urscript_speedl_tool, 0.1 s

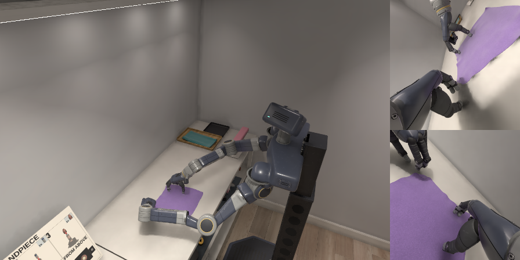R -91 1165 1224, -1 100 0, -97 -1 23, 76, tips 15 1 125, 24 91 126, 6 91 125, -10 41 65, -21 39 58. L -236 1159 1046, -29 91 28, -22 23 -95, 25, tips 15 -27 124, 23 -66 125, 6 -67 125, -10 -40 66, -21 -39 59. Base. Camera 1179, 1 51 86, 100 -2 0

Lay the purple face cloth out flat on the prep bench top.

speedl(in_tool([0.000, 0.000, 0.000, 0.00, 0.00, 0.00]), a=5) # right
rq_move(57) # right
set_thumb([0.000, 0.000, 0.000]) # right
set_index([0.000, 0.000, 0.000]) # right
set_middle([0.000, 0.000, 0.000]) # right
set_ring([0.000, 0.000, 0.000]) # right
set_little([0.000, 0.000, 0.000]) # right
speedl(in_tool([-0.025, -0.013, -0.068, 0.00, 0.00, 0.00]), a=5) # left
rq_move(183) # left
set_thumb([0.000, 0.000, 0.000]) # left
set_index([0.000, 0.000, 0.000]) # left
set_middle([0.000, 0.000, 0.000]) # left
set_ring([0.000, 0.000, 0.000]) # left
set_little([0.000, 0.000, 0.000]) # left
set_base([0.000, 0.000, 0.00])
